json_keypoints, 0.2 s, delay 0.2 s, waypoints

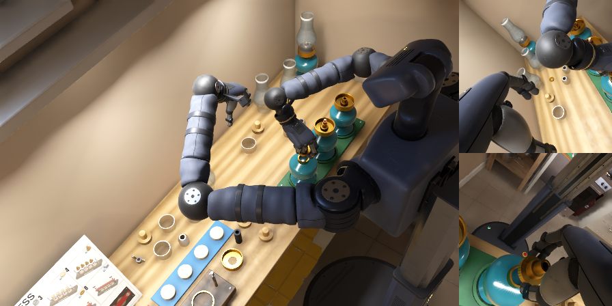R 390 -31 191, 0 0 -100, -100 -6 0, 37, tips 15 20 124, 24 72 125, 7 72 125, -10 42 56, -22 42 51. L 538 112 392, 0 0 -100, -29 96 0, 80, tips 15 1 124, 24 -93 125, 7 -94 125, -10 -41 66, -21 -39 60. Base. Camera -246 708 1479, 50 -34 -79, -68 -73 -11
{"right": {"points": [390.1, -30.4, 310.8, 418.6, -28.7, 190.8, 361.8, -32.3, 190.7], "thumb": [15.4, 19.8, 124.1], "index": [24.0, 71.6, 125.2], "middle": [6.6, 72.0, 125.2], "ring": [-10.1, 42.2, 56.2], "little": [-21.8, 41.5, 50.8]}, "left": {"points": [538.0, 112.1, 512.1, 523.3, 159.9, 392.2, 552.0, 64.6, 392.0], "thumb": [14.6, 0.7, 124.4], "index": [24.3, -93.4, 125.4], "middle": [6.6, -94.2, 125.2], "ring": [-10.3, -40.5, 65.7], "little": [-21.1, -38.9, 59.7]}, "base": [0.0, 0.0, 0.000]}

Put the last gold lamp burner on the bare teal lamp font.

{"right": {"points": [390.1, -31.3, 283.5, 411.6, -30.1, 163.6, 369.3, -32.6, 163.5], "thumb": [16.1, 36.9, 120.4], "index": [22.8, 62.4, 123.3], "middle": [6.4, 62.7, 122.3], "ring": [-10.2, 42.4, 56.0], "little": [-21.4, 41.6, 50.7]}, "left": {"points": [537.9, 111.5, 512.2, 523.2, 159.2, 392.4, 551.8, 64.3, 392.1], "thumb": [14.7, -0.2, 124.4], "index": [24.2, -93.6, 125.3], "middle": [6.6, -94.4, 125.2], "ring": [-10.4, -41.3, 65.1], "little": [-20.7, -38.9, 59.8]}}
